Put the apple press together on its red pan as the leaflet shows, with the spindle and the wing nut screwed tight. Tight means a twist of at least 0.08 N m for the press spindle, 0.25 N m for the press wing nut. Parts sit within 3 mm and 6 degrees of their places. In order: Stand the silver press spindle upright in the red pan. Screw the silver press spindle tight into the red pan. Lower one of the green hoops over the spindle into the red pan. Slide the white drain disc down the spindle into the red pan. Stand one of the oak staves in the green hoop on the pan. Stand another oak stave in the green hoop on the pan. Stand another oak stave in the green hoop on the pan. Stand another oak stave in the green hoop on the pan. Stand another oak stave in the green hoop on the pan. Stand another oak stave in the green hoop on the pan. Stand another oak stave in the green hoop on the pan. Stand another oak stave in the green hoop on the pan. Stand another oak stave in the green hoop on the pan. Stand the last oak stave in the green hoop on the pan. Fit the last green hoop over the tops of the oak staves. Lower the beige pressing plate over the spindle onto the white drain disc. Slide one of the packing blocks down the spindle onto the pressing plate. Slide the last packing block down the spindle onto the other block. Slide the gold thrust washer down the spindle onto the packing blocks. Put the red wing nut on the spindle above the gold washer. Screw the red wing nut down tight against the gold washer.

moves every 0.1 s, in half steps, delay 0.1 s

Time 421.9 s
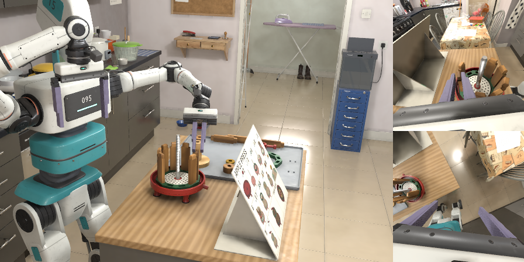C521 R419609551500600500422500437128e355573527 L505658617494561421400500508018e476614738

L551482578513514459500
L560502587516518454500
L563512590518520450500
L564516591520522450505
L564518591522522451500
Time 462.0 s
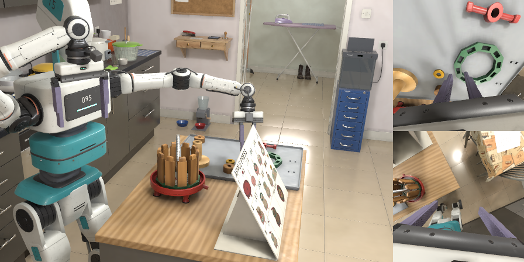C521 R419609551500600500422500437128e355573527 L560690684501594466600501505035e486618719

hold
hold
L501518503
L499534502
L500542500
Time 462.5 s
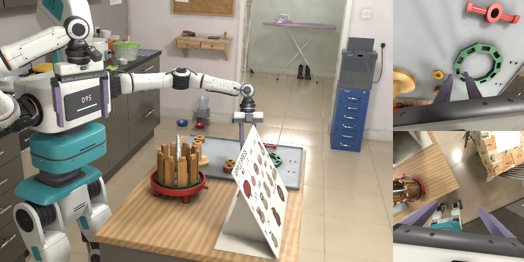C521 R419609551500600500422500437128e355573527 L560691684502594466600500505035e486618720

L500538500500500500465
L499522502
L500506500
hold
hold
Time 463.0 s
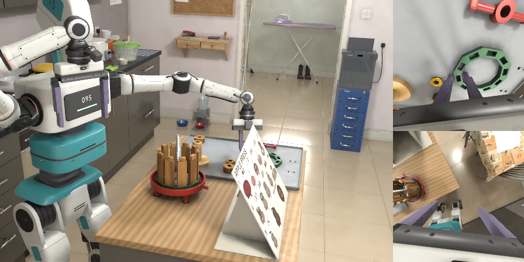C521 R419609551500600500422500437128e355573527 L560698684502594466600500505027e486622719

hold
hold
hold
L500478500
L496452498
L490424490499504497500e492458523
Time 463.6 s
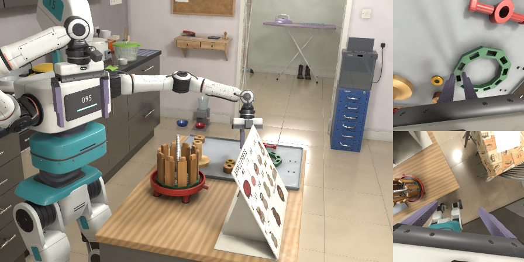C521 R419610551500600500422500437128e355573527 L560696684501594466600501505022e486621719

L479406484499506497500e488450530
L465394477500508500500e483452532
L454390471500512500500e481456531
L445392466501516498500e479458530
L438394462501516498500e480460525
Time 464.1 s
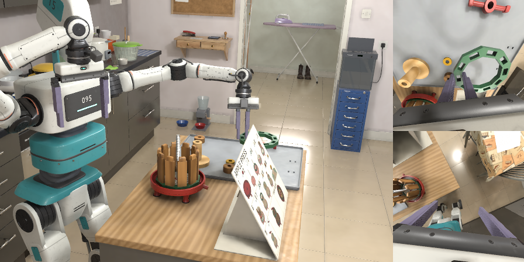C521 R419609551500600500422500437128e355573527 L551669679499594467600500498022e482609726

L432400457500516500500
L428406452500518500500
L423412449500520500500
L416420446500522500500
L407434441499524502500
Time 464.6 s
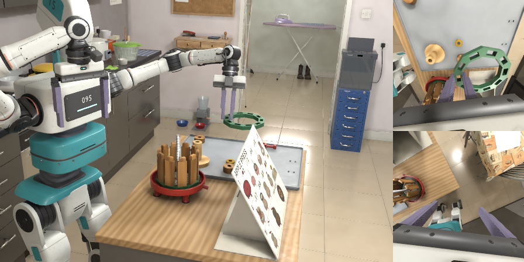C521 R419609551500600500422500437128e355573527 L530642665494595469598500479022e477599731

L403446436499526502500e494476494
L399458434497526501500e498478492
L395468433497528501500e499480488
L392480431497528501500e502482483
L392492431497528501500e505484478
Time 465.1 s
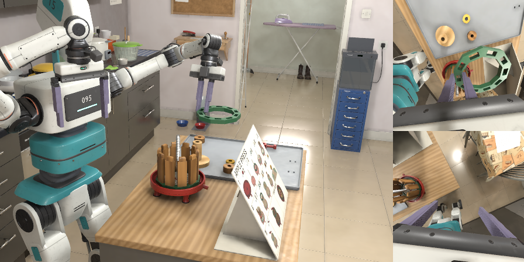C521 R419609551500600500422500437128e355573527 L502632647486595472590500456022e477593728

L392504431497526501500e507486474
L394516432496526503500e509488471
L403530436496526503500e513494468
L417544444496522503500e513500471
L448566465496512503500e512516486
